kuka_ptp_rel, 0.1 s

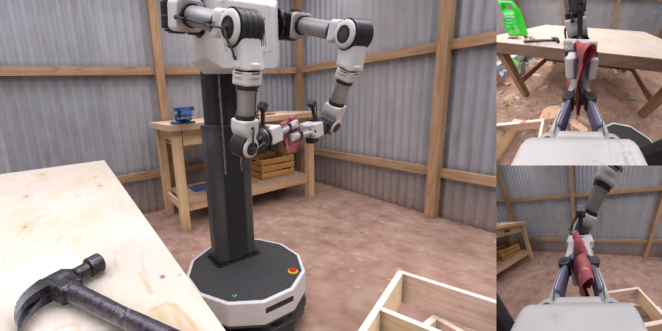R joints 77 -8 89 -94 99 168, 356 21 945, -17 97 19, 98 17 0, 11. L joints 78 -4 105 106 -89 -26, 358 15 903, 17 -98 -11, -99 -17 0, 2. Torso joints 817. Camera 1146 -615 1035, -84 49 -22, 51 86 -6

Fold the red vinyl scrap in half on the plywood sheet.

R: PTP_REL {A1 0.38, A2 0.06, A3 0.48, A4 -0.07, A5 0.04, A6 -0.11}
R: GRIP(9.5)
L: GRIP(0.0)
